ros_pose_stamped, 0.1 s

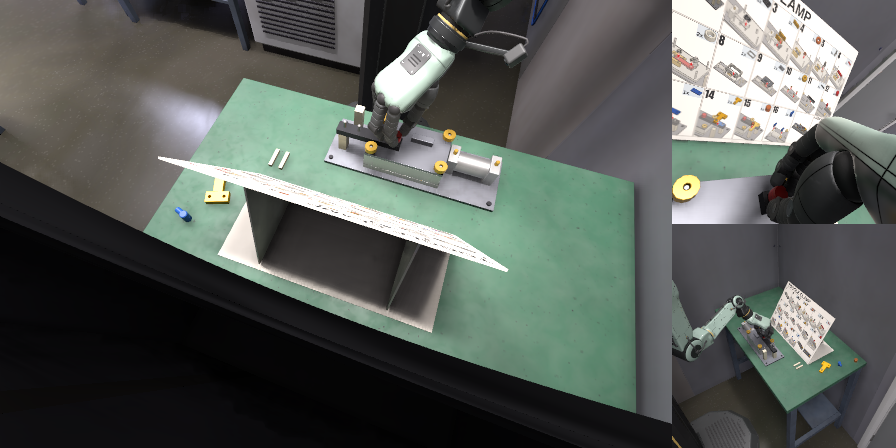R 495 107 917, 2 -2 -100, 76 -65 2, 12, tips 19 40 149, 30 71 150, 9 71 149, -14 51 68. Base. Camera 914 135 1405, -37 -14 -92, -33 94 -1
pose: {position: {x: 0.4947, y: 0.1067, z: 0.9167}, orientation: {x: 0.907, y: 0.420, z: 0.006, w: 0.011}}
gripper: {position: 0.0121}
thumb: {thumb_x: 0.0193, thumb_y: 0.0400, thumb_z: 0.1490}
index: {index_x: 0.0303, index_y: 0.0711, index_z: 0.1502}
middle: {middle_x: 0.0086, middle_y: 0.0712, middle_z: 0.1492}
ring: {ring_x: -0.0137, ring_y: 0.0514, ring_z: 0.0676}
base: {forward: 0.0000, left: 0.0000, turn_left: 0.000}

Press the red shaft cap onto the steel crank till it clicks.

pose: {position: {x: 0.4948, y: 0.1068, z: 0.9141}, orientation: {x: 0.907, y: 0.420, z: 0.006, w: 0.011}}
gripper: {position: 0.0005}
thumb: {thumb_x: 0.0206, thumb_y: 0.0576, thumb_z: 0.1438}
index: {index_x: 0.0286, index_y: 0.0617, index_z: 0.1472}
middle: {middle_x: 0.0081, middle_y: 0.0636, middle_z: 0.1458}
ring: {ring_x: -0.0136, ring_y: 0.0505, ring_z: 0.0680}
base: {forward: -0.0002, left: 0.0000, turn_left: 0.000}
